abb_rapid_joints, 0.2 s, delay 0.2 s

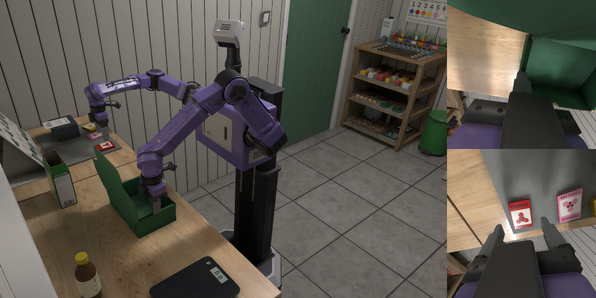R joints 115 87 71 104 -49 -117 58, 437 -473 84, 0 -1 -100, -5 -100 1, 80. L joints 150 -4 12 100 12 -59 32, 502 154 88, 0 0 -100, 2 -100 0, 0. Torso joints 706. Base. Camera 903 1035 904, -53 -67 -52, -79 61 1
T_ROB_R: MoveAbsJ [115.1,87.4,70.5,103.6,-48.8,-117.1,58.5], vmax, fine, tool0;
T_ROB_R: g_MoveTo 80.0;
T_ROB_L: MoveAbsJ [150.2,-3.6,12.0,100.3,11.7,-58.5,31.6], vmax, fine, tool0;
T_ROB_L: g_MoveTo 0.0;
Set_torso [705.9];
Set_base [0.0,0.0,0.0];

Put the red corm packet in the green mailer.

T_ROB_R: MoveAbsJ [111.8,86.8,67.3,103.3,-54.9,-108.2,54.0], vmax, fine, tool0;
T_ROB_L: MoveAbsJ [148.6,-3.8,11.9,99.9,11.4,-57.5,31.2], vmax, fine, tool0;
T_ROB_L: g_MoveTo 0.1;
